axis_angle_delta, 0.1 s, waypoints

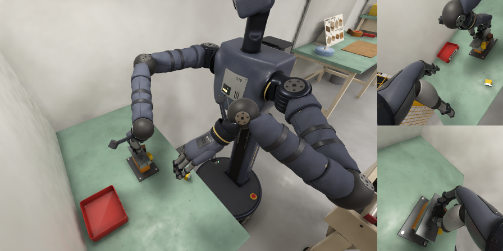R 564 -94 117, 0 0 -100, 0 -100 0, 23, tips 15 28 124, 25 64 125, 6 69 125, -10 40 61, -21 39 55. L 474 201 262, 0 0 -100, -91 42 0, 96, tips 15 12 123, 21 -106 124, 4 -106 125, -13 -107 122, -28 -104 102. Base. Camera 688 466 737, -43 -60 -68, -81 59 -1

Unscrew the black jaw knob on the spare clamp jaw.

right position: 0.0 -0.1 0.0; rotation: 0.02 -0.05 1.00 9.0; gripper: 0.9; thumb: 0.2 2.4 -0.8; index: -0.3 -1.3 -0.4; middle: 0.0 -1.1 -0.3; ring: 0.0 0.1 -0.4; little: 0.0 0.1 -0.2
left position: 0.0 0.0 0.0
base: 0.0 0.0 0.1
